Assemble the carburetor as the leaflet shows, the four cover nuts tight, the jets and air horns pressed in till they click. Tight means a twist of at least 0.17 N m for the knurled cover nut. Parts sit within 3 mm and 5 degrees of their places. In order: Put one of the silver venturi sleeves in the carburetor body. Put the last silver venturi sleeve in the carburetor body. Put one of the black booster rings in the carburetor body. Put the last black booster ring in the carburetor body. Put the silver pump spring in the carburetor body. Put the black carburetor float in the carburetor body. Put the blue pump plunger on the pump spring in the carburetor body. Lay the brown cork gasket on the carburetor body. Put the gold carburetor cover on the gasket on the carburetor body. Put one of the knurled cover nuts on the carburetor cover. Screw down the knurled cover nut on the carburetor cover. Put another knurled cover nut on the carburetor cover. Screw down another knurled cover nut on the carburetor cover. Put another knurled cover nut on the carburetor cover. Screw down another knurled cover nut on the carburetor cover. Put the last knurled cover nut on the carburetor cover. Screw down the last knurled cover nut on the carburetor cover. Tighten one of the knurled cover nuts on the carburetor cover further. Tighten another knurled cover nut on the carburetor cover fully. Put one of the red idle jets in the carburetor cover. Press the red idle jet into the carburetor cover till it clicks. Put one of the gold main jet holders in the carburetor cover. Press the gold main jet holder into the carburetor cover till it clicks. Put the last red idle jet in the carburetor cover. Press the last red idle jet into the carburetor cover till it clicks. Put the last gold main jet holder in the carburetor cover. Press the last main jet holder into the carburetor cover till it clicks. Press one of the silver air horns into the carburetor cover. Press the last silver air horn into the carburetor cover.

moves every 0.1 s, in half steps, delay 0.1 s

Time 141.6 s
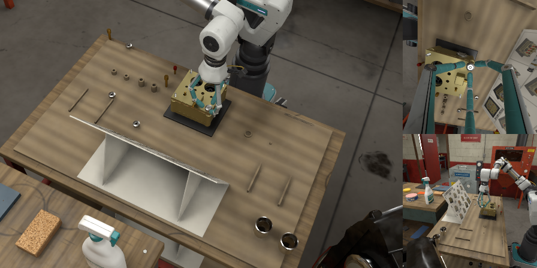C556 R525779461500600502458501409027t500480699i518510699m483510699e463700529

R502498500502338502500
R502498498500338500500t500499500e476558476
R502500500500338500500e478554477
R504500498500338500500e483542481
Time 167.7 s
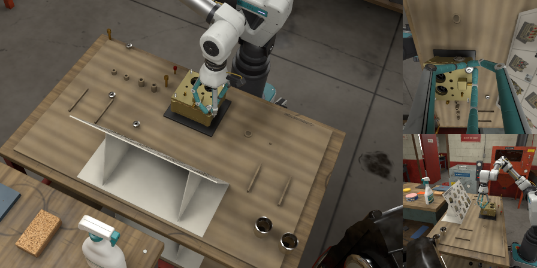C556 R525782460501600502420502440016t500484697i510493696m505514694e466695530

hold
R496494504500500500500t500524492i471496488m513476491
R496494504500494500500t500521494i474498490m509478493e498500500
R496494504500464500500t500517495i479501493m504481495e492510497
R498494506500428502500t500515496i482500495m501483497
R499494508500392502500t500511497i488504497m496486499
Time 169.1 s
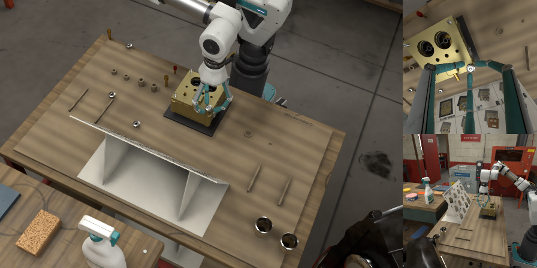C556 R526781462499600502522502402031t500478699i519511699m481511700e460706526

hold
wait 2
R504498500
R504500498t500503500i498499500m503498500
Rt500508500i493496500m508496500
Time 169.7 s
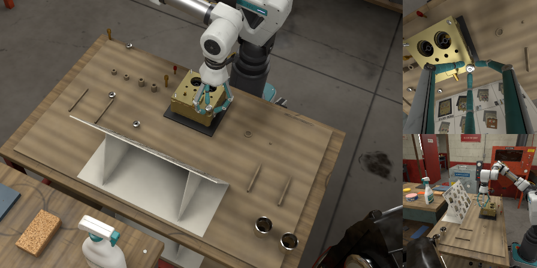C556 R526781461498600502522503402029t500479699i519511699m482510700e460706526

R504500498t500502499i497498499m503498499
Rt500509497i487493496m513493495
Rt500518493i479488491m523487490
Rt500515496i484491494m519489493
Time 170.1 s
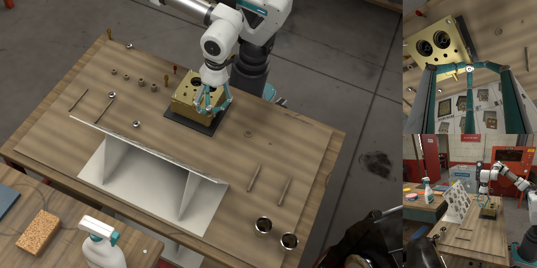C556 R526781461498600502522503402019t500483699i512508698m485508699e460707525

Rt500512497i489493496m515492495
R504498500500508500500
R502498500500516500500
R502498500500522500500
R502498500498524500500
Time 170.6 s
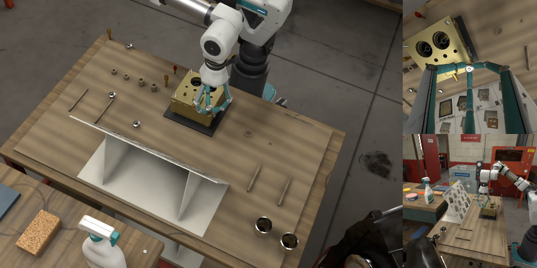C556 R526781461499600502517503401020t500483699i512508698m485508700e460706526

R502498500498524500500
R502498500500524500500
R502498500500526500500
R502498500500526500500
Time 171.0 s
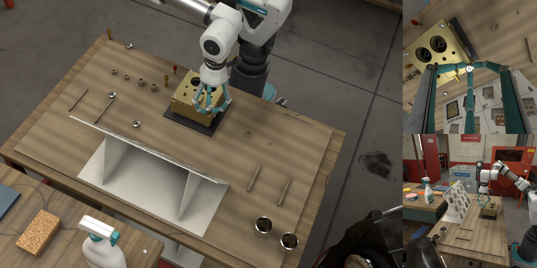C556 R526781461499600502504502400020t500483699i514507699m487509699e461705526

R504498500500526500500t500513496i486493495m515490494
R504498500500526500500t500516495i482491493m517488492e504488506
R504498500500526500500t500518494i479490492m520486491
R504498502500526500500t500520493i476488490m523484489
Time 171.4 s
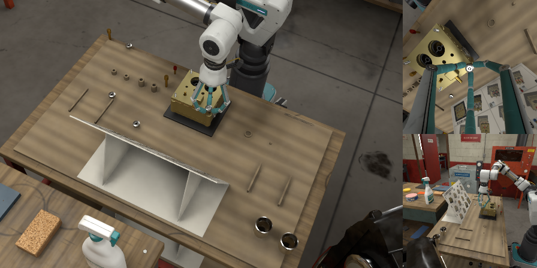C556 R525781461500600502489502401018t500483699i514506698m489509699e461703527

R506498502500526500500t500521492i473488488m524484488
R504498502500524502500t500516494i476490490m521485490
R506498502500524500500t500518494i473489489m522482489
R506498500500524500500t500520492i469488486m524480487
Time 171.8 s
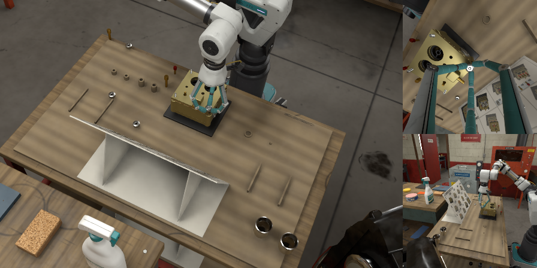C556 R525781461500600503476502403015t500487698i515504698m491510698e462702528

R506498500498518500500i469488487m524479487
Ri470488487m527479486
R500498502
R500498500500502500500t500520493i475490490m524480488
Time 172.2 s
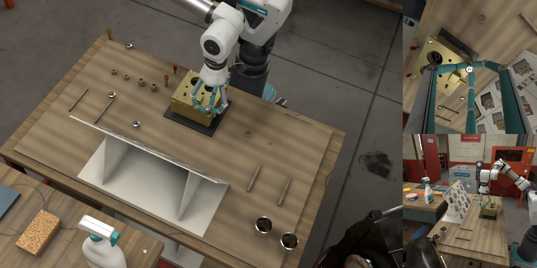C556 R526781461500600502467502406018t500484698i513503698m488513699e463701528

Rt500522492i473489488m526479487
Rt500523492i471489488m528478486
hold
hold
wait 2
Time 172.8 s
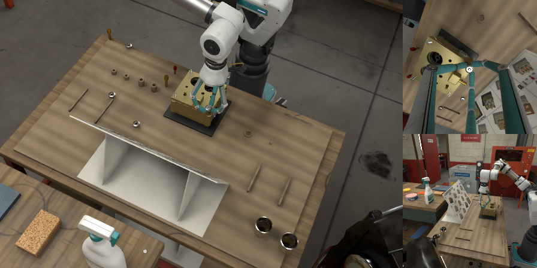C556 R526781461500600502466502406018t500484698i514501698m489513699e463701528

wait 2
Rt500521493i474491489m525479488
Rt500520493i475492490m523480488
Rt500519494i477493491m522480490
Rt500518494i478493491m521481490
Ri478494492m520481490
Rt500517494i479494492
Rm519482491
R500498502500494502500t500517495i480494493
R500498502500470502500t500512497i485497495m513485494
R498500502500440502500t500503499i496503499m502492498
R498500502500412500500t500495501i504508501m494497500e479538489
R496500502500400500500t500495501i506509502m494498500
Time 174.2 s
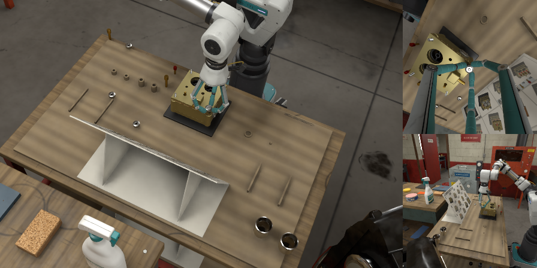C556 R526781461499600502484502401019t500483699i513504698m486512700e461704527

R496500502500420500500m496499500
Ri502502500
hold
hold
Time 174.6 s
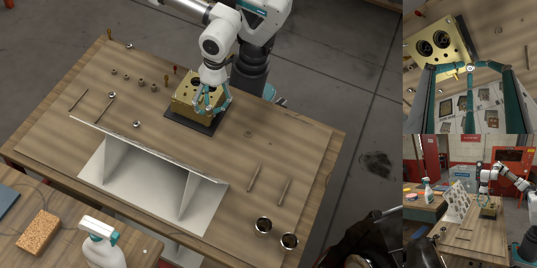C556 R525781461499600501523502403030t500479700i518511699m482511699e459708526

hold
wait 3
Rt500503500i499499501m502499500
R504500500502500500500t500506500i494496501m504497500
Ri496497500
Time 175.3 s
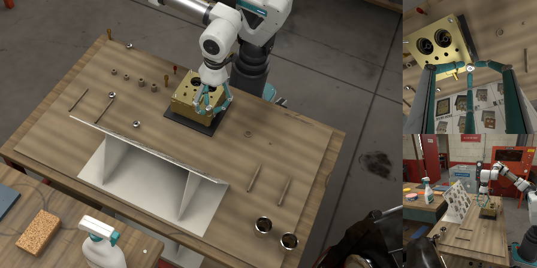C556 R526781461499600501525502403027t500481700i518510700m483510699e459708526

Rt500506500i495497500m504498500
Ri499499499m504498500
Rm505498500
Rt500505498i495497498m504498498
Rt500511496i488493496m510494496
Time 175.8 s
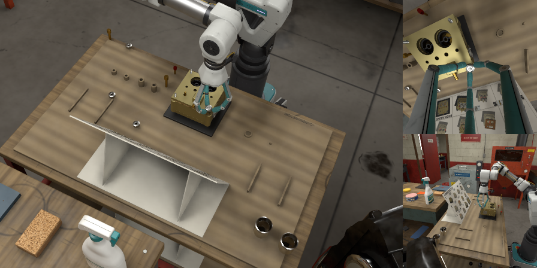C556 R526781461499600502525503403021t500483701i515509700m485509700e459708525

Rt500516494i482489493m517490493
Rt500517494i481489493m519489493
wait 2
R502498500500506500500t500522492i476485489m525486489
R502498500500514500500t500523491i474483488m527486488
R502498500500520502500t500521492i478485490m523488490
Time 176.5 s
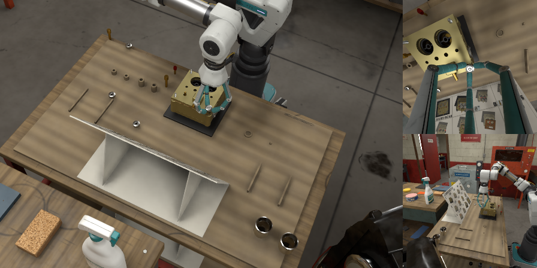C556 R526781461499600502524503403019t500484700i513509699m485508700e459708525

R502498500498522502500t500522492i475484489m526486489e502492504
R502498500498522502500t500523491i474483488m527485488
R502498500500522500500
R502498500500522500500
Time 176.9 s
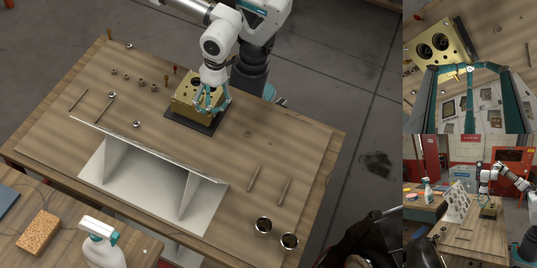C556 R526782461499600502512502401019t500484699i513509699m486508699e460706526

R502498500500522500500t500520493i477486490m522487490
R502498500500522500500t500521492i475485489m523486489
R502498500500522500500t500523491i472484487m526484488e504490504
R502498500500516500500
